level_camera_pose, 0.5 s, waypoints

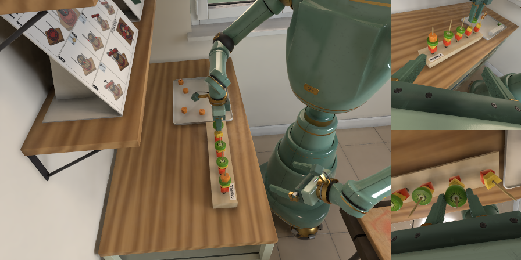R 40 809 809, 1 100 0, -3 0 100, 40. L 232 747 502, -61 45 65, 73 0 68, 110. Camera 1719, -5 72 69, 100 6 0
R510702452501600500497500600040 L558687376439545565573500568110

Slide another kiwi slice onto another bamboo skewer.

R510706452501600500497500600039
